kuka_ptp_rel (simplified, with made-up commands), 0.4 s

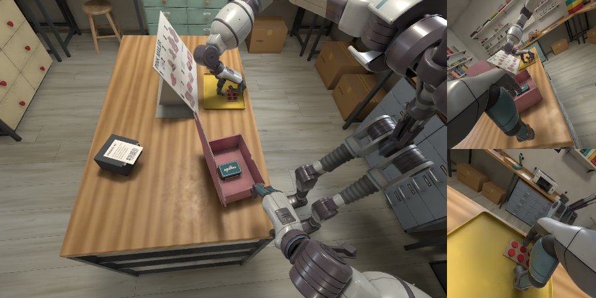R joints 109 76 -109 105 -73 95 40, 454 -480 834, -2 1 -100, -98 22 2, 35, tips 22 20 141, 23 97 143, 9 54 93. L joints 61 59 -41 119 104 -62 -47, 556 147 949, 1 -26 -97, -4 96 -26, 95, tips 21 0 153, 30 -116 155, 6 -116 154. Torso joints 460. Base. Camera 774 295 1574, -21 -52 -83, -96 29 6

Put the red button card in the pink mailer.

R: PTP_REL {A1 -0.33, A2 -0.18, A3 -0.08, A4 -0.19, A5 -0.13, A6 -0.35, A7 -0.11}
R: GRIP(29.6)
R: SET_thumb({thumb_x 1.9, thumb_y 5.4, thumb_z -8.7})
R: SET_index({index_x 2.8, index_y -4.0, index_z -9.0})
L: GRIP(95.0)
